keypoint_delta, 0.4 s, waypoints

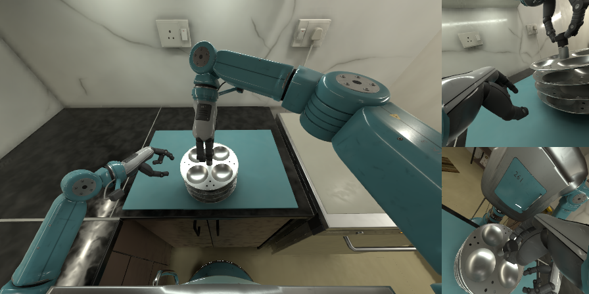R -34 319 272, 0 100 0, -17 0 -98, 29, tips 15 25 124, 24 68 125, 7 69 125. L -186 426 298, 58 79 22, -24 42 -87, 25, tips 16 -19 125, 16 -74 126, 6 -43 74. Base. Head 0 48. Camera 509, 0 74 67, 100 0 0

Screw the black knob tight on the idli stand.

R500500499513500475489500529t502529490i498486496m499486495 L500500500501498504499502496t500500500i500500500m500499500
